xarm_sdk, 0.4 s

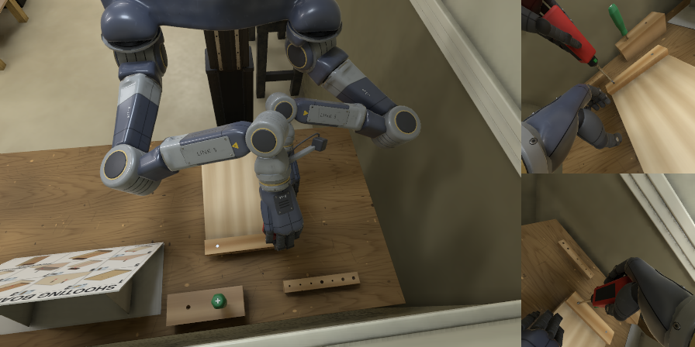R 503 87 230, -1 -7 -100, 97 26 -2, 33, tips -3 20 122, 19 66 124, 5 71 125, -13 76 122, -28 65 110. L 363 99 123, 0 0 -100, -100 0 0, 64, tips 15 -7 124, 21 -86 125, 5 -86 125, -12 -86 122, -27 -88 109. Base. Camera 669 5 819, -46 7 -89, 11 99 2
right.set_servo_cartesian([503.2, 87.0, 230.4, -178.6, 4.0, 105.1])
right.set_gripper_position(294)
right.move_thumb(-2.7, 19.9, 121.7)
right.move_index(18.9, 65.6, 124.2)
right.move_middle(4.6, 70.6, 125.4)
right.move_ring(-13.3, 76.4, 122.3)
right.move_little(-27.5, 65.2, 109.5)
left.set_servo_cartesian([362.8, 99.0, 122.7, -179.9, 0.2, -89.9])
left.set_gripper_position(568)
left.move_thumb(15.1, -6.8, 123.9)
left.move_index(21.0, -86.1, 125.4)
left.move_middle(4.5, -85.8, 125.4)
left.move_ring(-12.0, -86.4, 121.7)
left.move_little(-27.5, -88.3, 109.3)
base.move(0.0, 0.0, 0.0)

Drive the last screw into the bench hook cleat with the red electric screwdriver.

right.set_servo_cartesian([505.9, 87.0, 228.4, -178.6, 4.0, 105.1])
right.set_gripper_position(165)
right.move_thumb(12.7, 65.4, 105.3)
right.move_index(19.7, 42.7, 114.8)
right.move_middle(4.7, 55.4, 120.3)
right.move_ring(-12.9, 69.7, 121.1)
right.move_little(-27.5, 65.1, 109.5)
left.set_servo_cartesian([363.0, 99.1, 122.6, -179.9, 0.2, -89.9])
left.set_gripper_position(567)
left.move_thumb(15.2, -6.7, 124.0)
left.move_middle(4.6, -85.9, 125.4)
left.move_ring(-11.9, -86.6, 121.7)
